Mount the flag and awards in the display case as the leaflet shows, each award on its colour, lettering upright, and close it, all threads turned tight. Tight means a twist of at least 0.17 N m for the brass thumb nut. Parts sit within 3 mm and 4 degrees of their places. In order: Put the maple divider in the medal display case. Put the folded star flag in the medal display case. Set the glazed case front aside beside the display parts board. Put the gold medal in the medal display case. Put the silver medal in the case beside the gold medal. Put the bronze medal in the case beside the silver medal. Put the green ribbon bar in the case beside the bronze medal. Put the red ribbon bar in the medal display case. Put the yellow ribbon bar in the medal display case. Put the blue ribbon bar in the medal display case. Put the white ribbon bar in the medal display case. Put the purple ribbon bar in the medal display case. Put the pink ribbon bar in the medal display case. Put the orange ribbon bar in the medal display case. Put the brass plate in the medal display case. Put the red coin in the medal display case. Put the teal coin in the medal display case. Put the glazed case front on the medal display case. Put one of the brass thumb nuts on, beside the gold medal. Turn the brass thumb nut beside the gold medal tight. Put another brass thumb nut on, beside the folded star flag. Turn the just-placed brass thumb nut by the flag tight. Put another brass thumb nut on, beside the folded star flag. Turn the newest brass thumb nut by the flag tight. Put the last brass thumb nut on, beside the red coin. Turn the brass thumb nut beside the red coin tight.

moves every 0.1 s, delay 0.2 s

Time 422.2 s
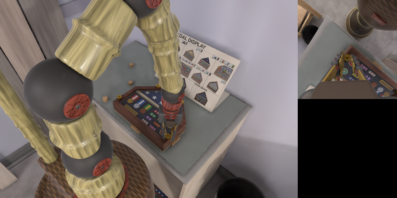C548 R519701377500600500400500505022e491536348

R500497499500501500490
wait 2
R500497499500505500500
R500497499500509500500
R500497499500508500500
R500497498500505500500
hold
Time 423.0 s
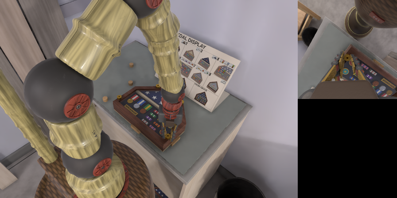C548 R519701377500600500401500512022e491536348

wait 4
R500496498
hold
hold
R500499498500500500500
hold
hold
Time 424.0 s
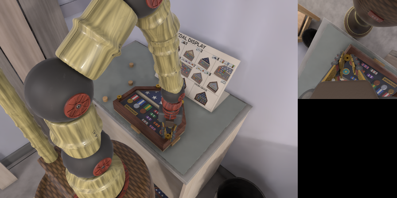C548 R519701377500600500401500514022e491536348

hold
R500499499
hold
hold
hold
R500499499500500500511
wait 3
